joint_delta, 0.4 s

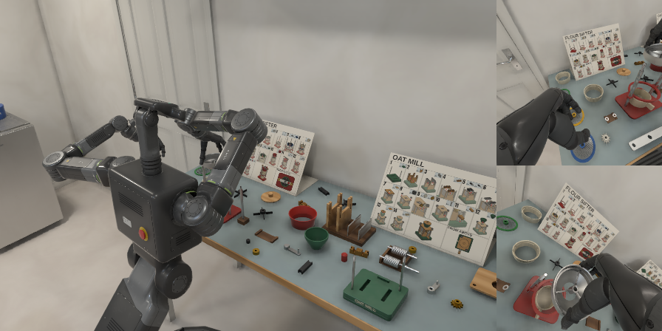R joints 128 -6 -93 95 -92 89 -78, 378 145 266, -1 -1 -100, 100 -3 -1, 96, tips 14 -13 122, 20 103 125, 4 102 126, -13 97 122, -28 98 106. L joints 103 117 -83 117 117 -67 8, 296 441 213, 0 -47 -88, -100 0 0, 21, tips 15 -22 124, 16 -73 125, 6 -43 75, -10 -40 66, -22 -39 60. Torso joints 260. Base. Camera -560 -1044 991, 61 64 -46, 70 -71 -6

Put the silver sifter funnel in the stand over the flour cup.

R390493498543392529555490t501518505i499493502m501492501r500498500l500500500 L502500509499503493503501t500500500i500500500m500499500r500501500l500500500 T496 B500500500
